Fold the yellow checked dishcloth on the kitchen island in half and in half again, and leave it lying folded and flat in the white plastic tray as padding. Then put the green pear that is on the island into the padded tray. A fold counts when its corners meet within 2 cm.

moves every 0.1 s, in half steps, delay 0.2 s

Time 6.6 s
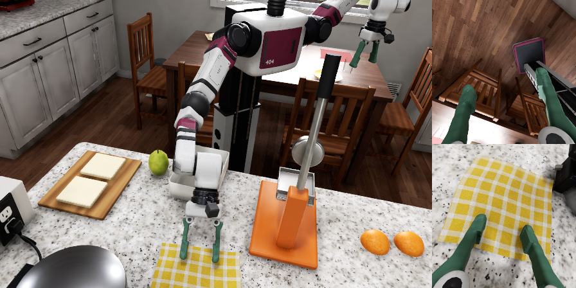C536 R499671367494575435400500508060e491619461 L647611547500600500415500447100e653542605

R507506539506506499500
R507506548508506500500
R508508552510506500500
R508508552510506498500
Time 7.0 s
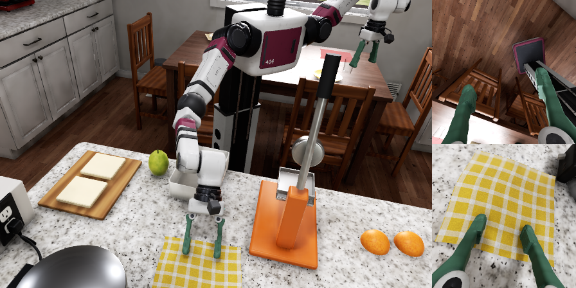C536 R501672374492577437401500511060e486622465 L647611547500600500415500447100e653542605

R510508551510506498500
R511508553510506500500
R508508552510506500500
R508506550510506498500
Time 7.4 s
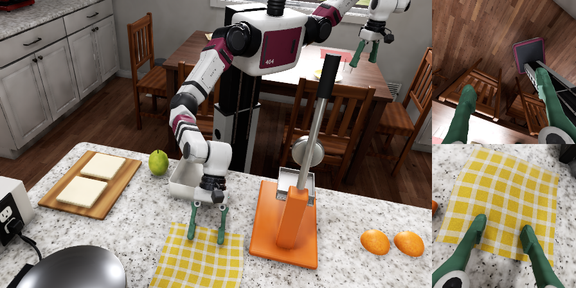C536 R503672385490581442401500516060e481625470 L647611547500600500415500447100e653542605

R507500546510506498500
R507488537510506500500
R507464513
R508438490
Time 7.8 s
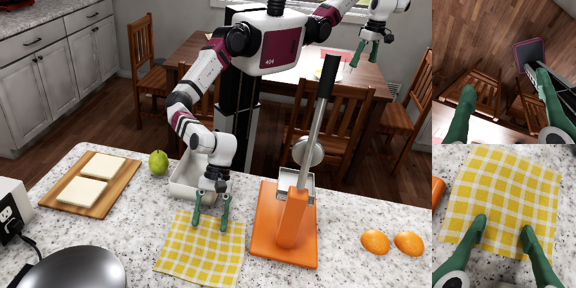C536 R505671395489584447402499520060e477625473 L647611547500600500415500447100e654542605

R511426471
R514430462
R510458473
R504486491
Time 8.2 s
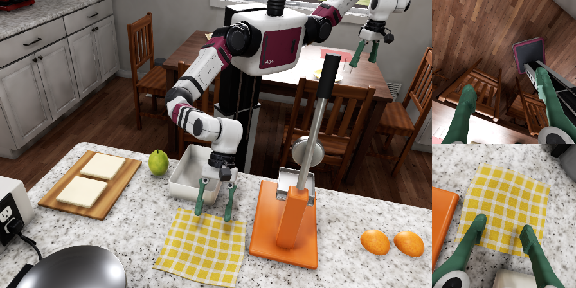C536 R507656390489585448402499520060e479618467 L647611547500600500415500447100e653542605

hold
hold
R498500500
hold
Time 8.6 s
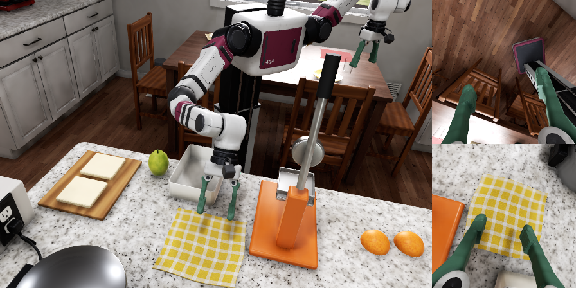C536 R508655388488585448402499520060e480617466 L647611547500600500415500447100e653542605

R493516489498500500500
R478542470492502502500
R470558460490502500500
R472558461492502500500
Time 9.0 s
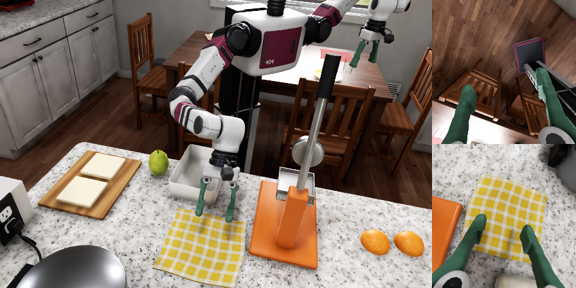C536 R506659385488584446402499521060e481619466 L647611547500600500415500447100e653542605

R481548472494502501500
R490534484
R496522491
R499520494
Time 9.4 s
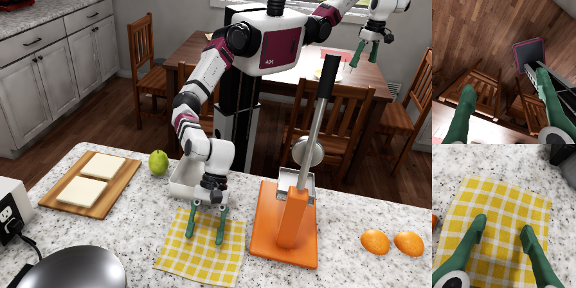C536 R501670379487581443403500522060e485622466 L647611547500600500415500447100e654542605

R500516498498500500500
R500508498
hold
hold
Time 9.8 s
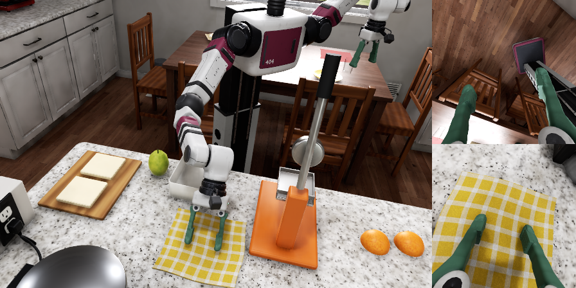C536 R501672378486580442402500522060e486623466 L647611547500600500415500447100e654542605

hold
R500506500502500500490
R498506500502500500490
R498506499500500500490
hold
R500506500502500500490
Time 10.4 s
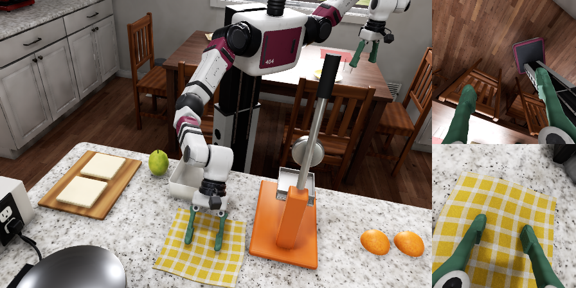C536 R501672378487580442402500522058e486623466 L647611547500600500415500447100e654542605

R500506500502500500490
R498506500500500500490
R498506500500500500490
R498506500502500501490
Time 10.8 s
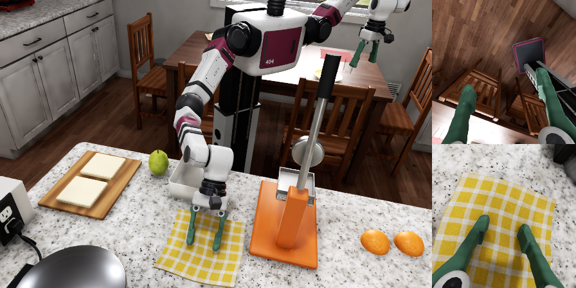C536 R501672378487580442402500522048e486623466 L647611547500600500415500447100e653542605

R500506500502502501490
R500506498500502500490
R498506499500500500490
R496506501502500500490
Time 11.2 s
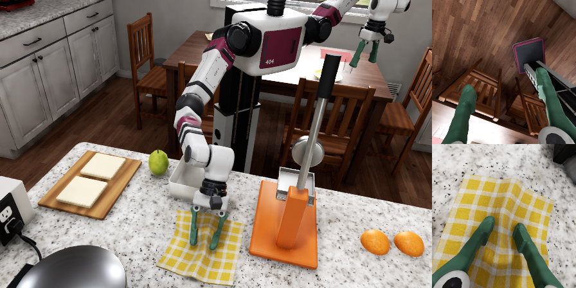C536 R501672378486580442403500522029e487623466 L647611547500600500415500447100e653542605

R496506501502500500490
R498504500500500500490
R500504500500500500493
R500504500502500500495
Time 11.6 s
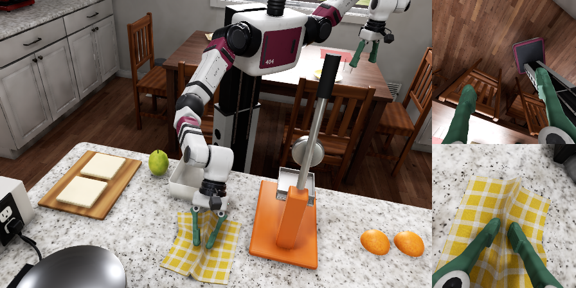C536 R501672378487580442402500522010e486623466 L647611547500600500415500447100e653542605

hold
hold
hold
R498488499
R498464499
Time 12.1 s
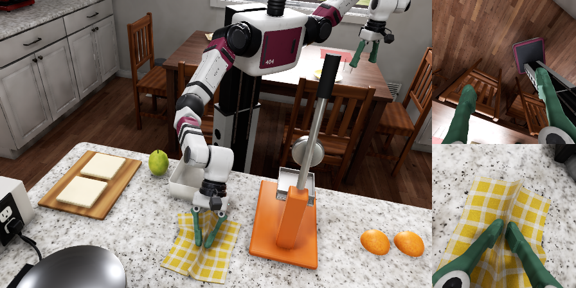C536 R501672378487581443402500522005e486623466 L647611547500600500415500447100e653542605

R498446500
R497442503
R487444505
R473452506
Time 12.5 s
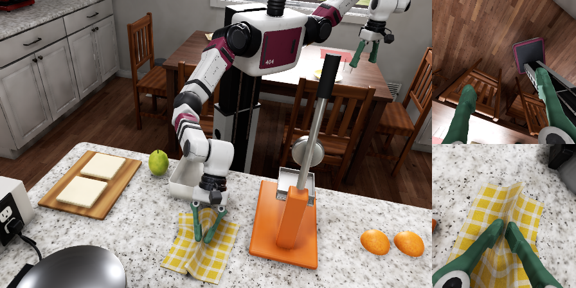C536 R501664378487581443402500522005e483619465 L647611547500600500415500447100e653542605

R461462507
R451474510
R445484511
R444492513
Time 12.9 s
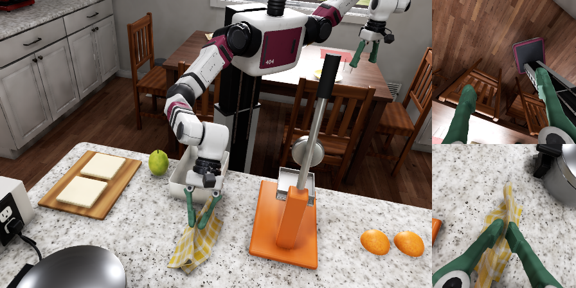C536 R494654380487581443402500522005e476613467 L647611547500600500415500447100e654542605

R444500513
R445510511497500497500
R449520510498500490500
R451526512496500482500
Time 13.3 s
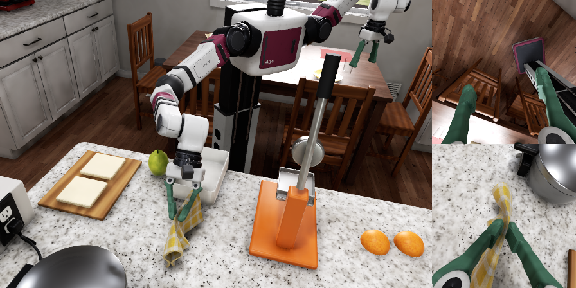C536 R482653383487581443402500522005e468609471 L647611547500600500415500447100e654542605

R455530511494500477500
R459534508494500475500
R461534507494500477500
R463532507494500485500
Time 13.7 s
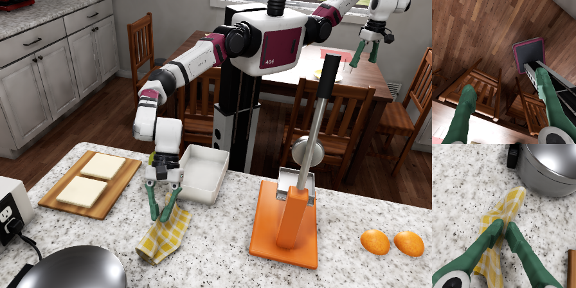C536 R471659385499580440404515522005e463610477 L647611547500600500415500447100e654542605

R463532509496500493500
R463532509
R473526506500502498500
R488512503
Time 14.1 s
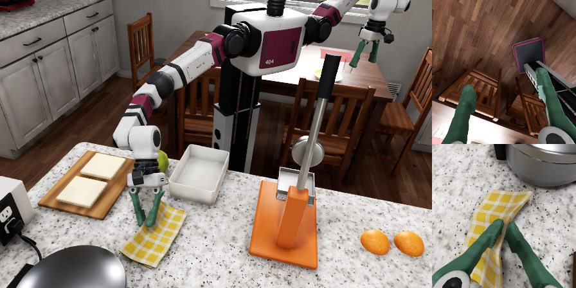C536 R463667387507578438405525521005e463614480 L647611547500600500415500447100e654542605

hold
R500500500
hold
hold
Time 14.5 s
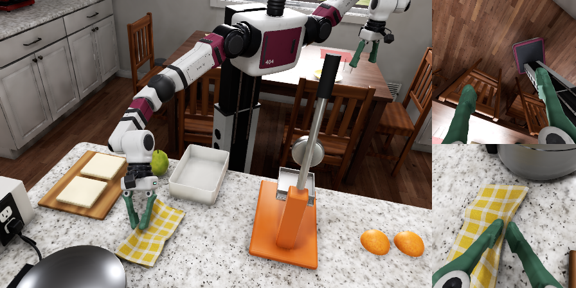C536 R460669387507578438406526522005e463615480 L647611547500600500415500447100e654542605

R492502502500500500540
R484504504
R482504504
R481504505
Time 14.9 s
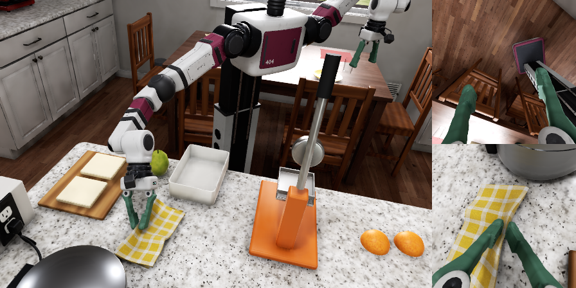C536 R459670388507578438406525522005e463615480 L647611547500600500415500447100e653542605

R481504505
R481502505
R479502505
R479498505
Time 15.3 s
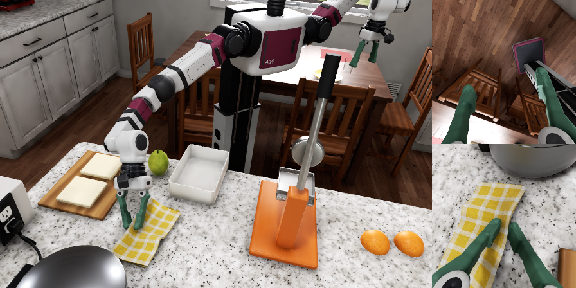C536 R455670389507578438406526522020e463615480 L647611547500600500415500447100e653542605

R487488507
R496476509
R516468515501500506500
R536466522502500510500
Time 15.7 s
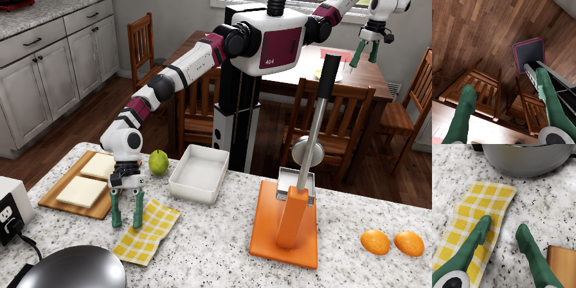C536 R451669390507578438406525522045e461613481 L647611547500600500415500447100e653542605

R554478530503498514500
R566492534506498517500
R563500532507500519500
R552506529504500518500
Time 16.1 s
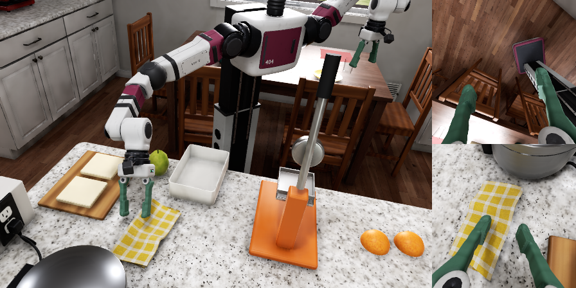C536 R460663395500579439404517522045e455604486 L647611547500600500415500447100e653542605

R527512520502500510500
R501518512
R485518508
R481516507
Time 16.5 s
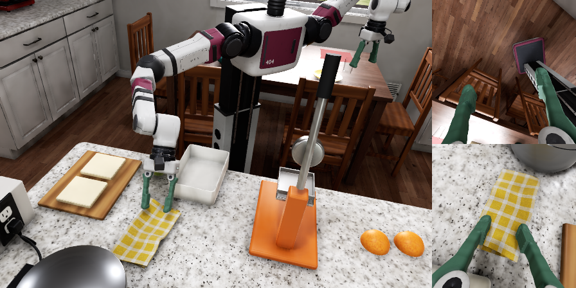C536 R469665400492580441403506522045e454603487 L647612547500600500415500447100e653542605

R481512505
R481506505
R482502502500500502500
R484494500501500504500
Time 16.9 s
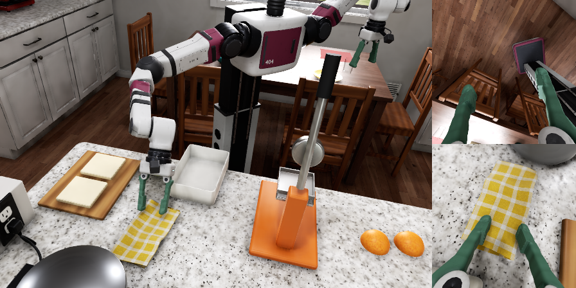C536 R465668402492581441403507522045e453604488 L647611547500600500415500447100e653542605

R492478485504496507500
R501466471509490510500
R510476455512482507500
R515496443515474503500
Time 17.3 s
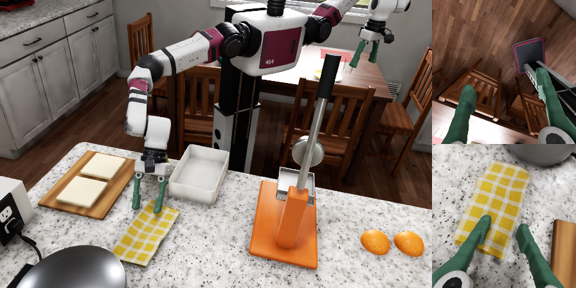C536 R462665400490582443402502520045e455603486 L647611547500600500415500447100e654542605

R517512442516472500500
R515520449516474500500
R510526471510482500500
R506530490
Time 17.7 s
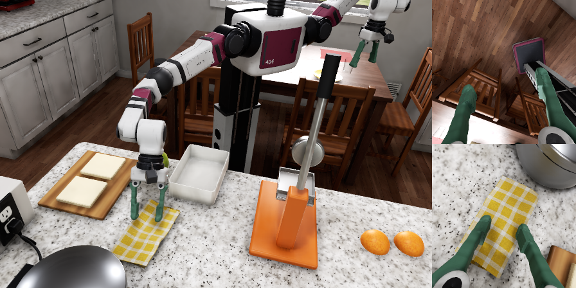C536 R465665388499588452400500501045e468610472 L647611547500600500415500447100e654542605

R500530500499502502500
R499526504500508500500
R503514505504518499500
R508508506508530498500
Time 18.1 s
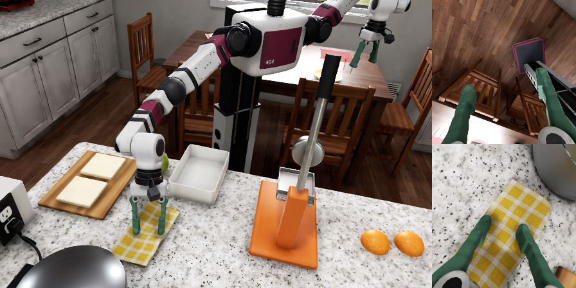C536 R466671386501589455400500497045e473613469 L647611547500600500415500447100e653542605

R510508506507536496500
R510508508507538496500
R510508508509538496500
R508508508509536496500
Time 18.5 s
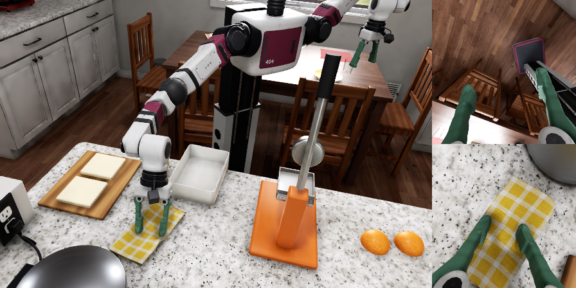C536 R468672387493591459402501519044e474613468 L647612547500600500415500447100e654542605

R511508510509536496500
R511510510509538496500
R511510510509538496500
R511508510509538494500
